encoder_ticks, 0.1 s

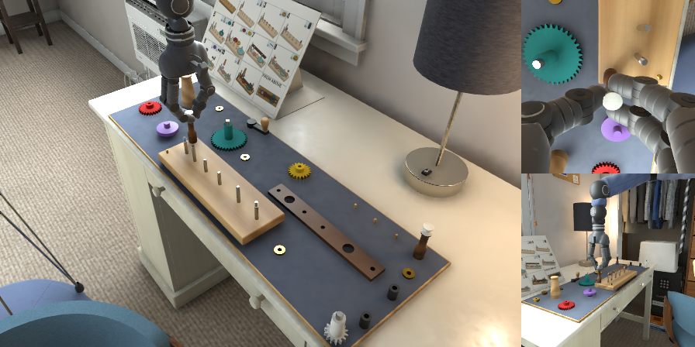R joints 106 28 -118 118 -66 3 -12, 646 -88 123, 0 0 -100, -99 -16 0, 0, tips 0 -12 176, 15 9 176, -15 9 176. Torso joints 705. Base. Camera 402 -949 701, 33 67 -66, 89 -45 -1
3251,2364,705,3385,1297,2082,1907,0,0,-12,176,15,9,176,-15,9,176,705,0,0,2048

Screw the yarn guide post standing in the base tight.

3238,2372,721,3387,1284,2072,2147,0,0,10,164,15,-4,170,-15,-5,170,705,0,0,2048
